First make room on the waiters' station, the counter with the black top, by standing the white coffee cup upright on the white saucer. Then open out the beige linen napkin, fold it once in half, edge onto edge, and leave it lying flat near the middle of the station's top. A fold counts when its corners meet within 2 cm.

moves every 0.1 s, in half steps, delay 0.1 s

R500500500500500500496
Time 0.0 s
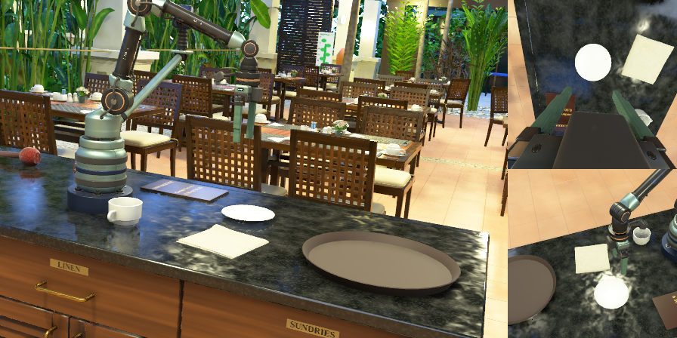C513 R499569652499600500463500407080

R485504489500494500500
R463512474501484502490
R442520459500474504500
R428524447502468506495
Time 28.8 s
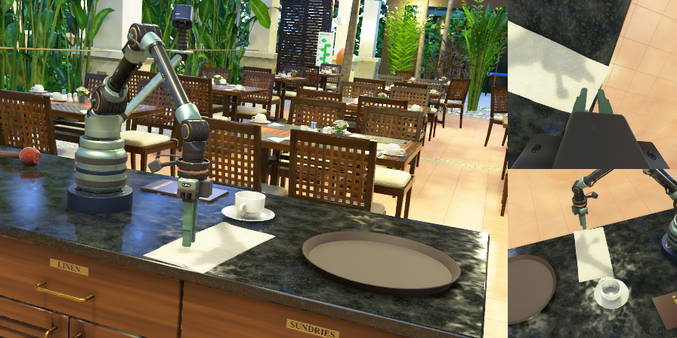C513 R477611558500600500488500401020

R527500523500464500500
R526500522500464500500
R524500522500462500500
R524500522500464500500
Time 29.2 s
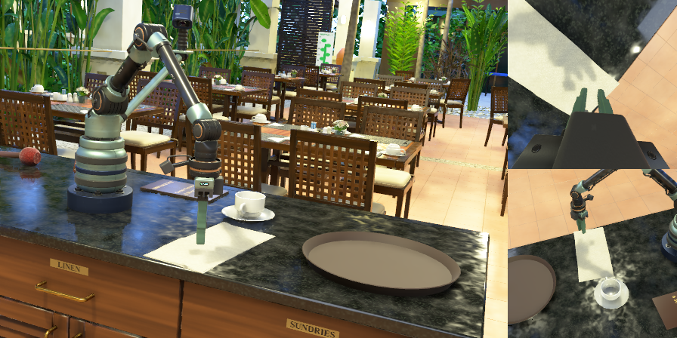C513 R483611563500600500517500401020

R525500524500464500500
R525500524500462500500
R525500524500462500500
R526500522500464500500
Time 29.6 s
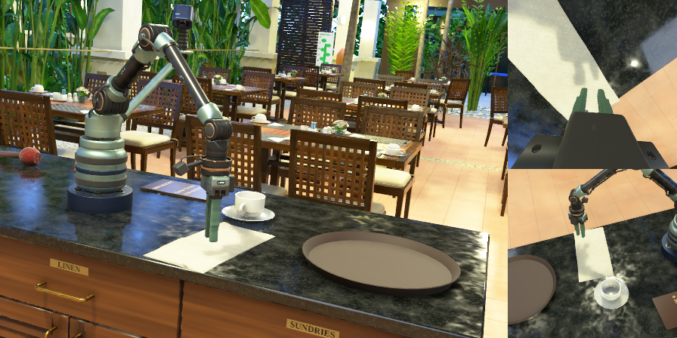C513 R488611567500600500541500409020

R527500523500464500500
R525500524500464500500
R525500524500464500500
R525504524500464500500
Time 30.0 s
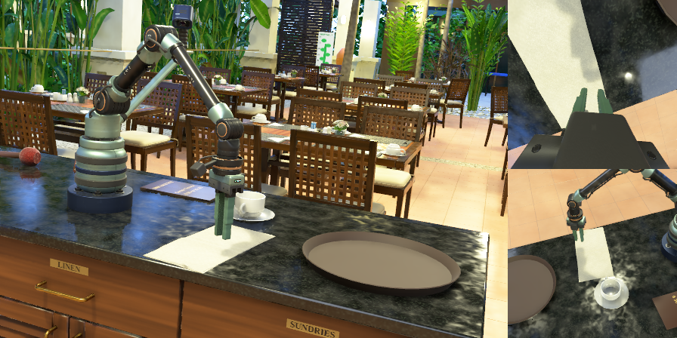C513 R494611573500600500567500426020

R526516526500464500500
R528528525500468500500
R524534520500476500500
R518532516500482500500
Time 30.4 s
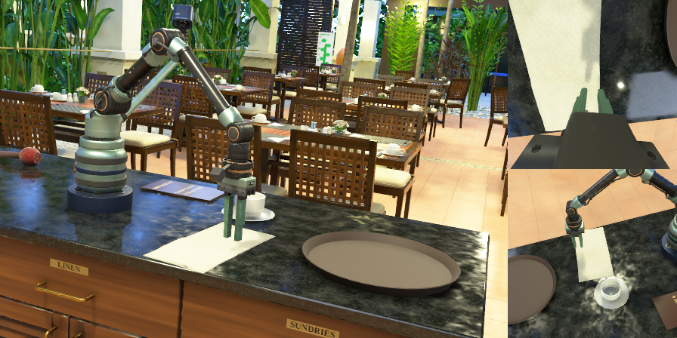C513 R500616578500600500584501445020

R510518509
R503506503
hold
hold
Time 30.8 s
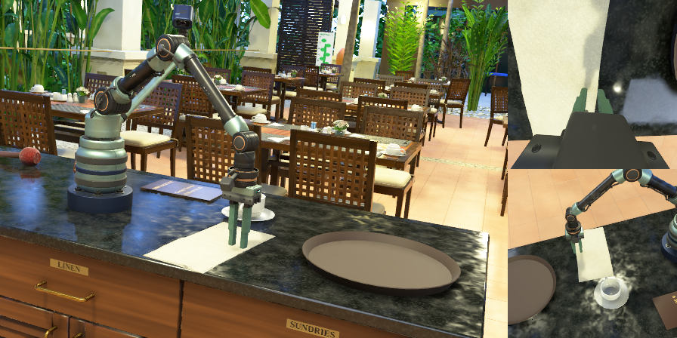C513 R502619580499600500587501450020

hold
R501506497
R503510497
R504508498
R502508499
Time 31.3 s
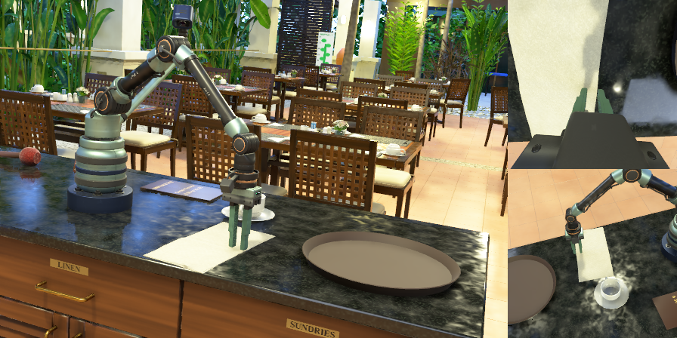C513 R502620580499600500587501450020

R500508500
R500506500
R500504500
R500504500
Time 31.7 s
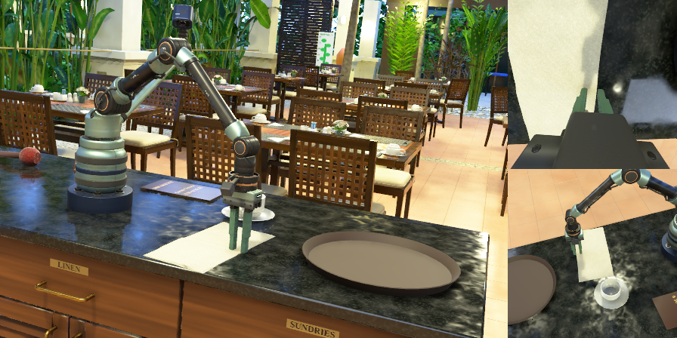C513 R502622580499600500587501450020

R500504500
R500502500500500500490
hold
hold
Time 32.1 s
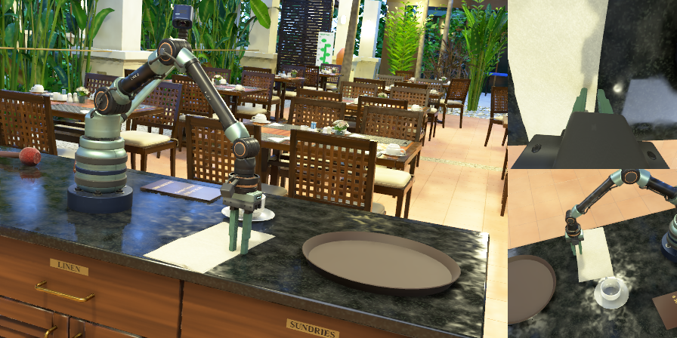C513 R502622580499600500587501450011

hold
R498502501500500500495
R498504501500500500495
hold
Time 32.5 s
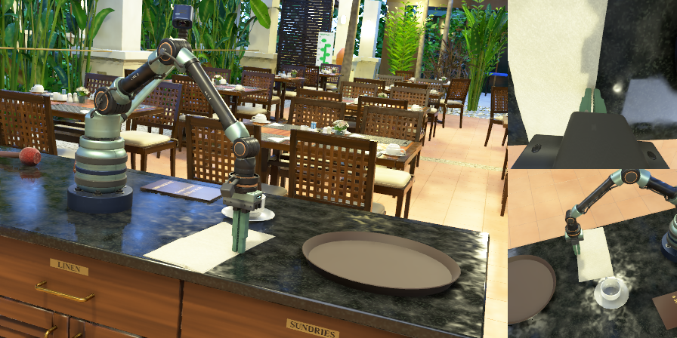C513 R502622580500600500587500450004

hold
R498504501
R498504501500500500508
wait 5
R501480502
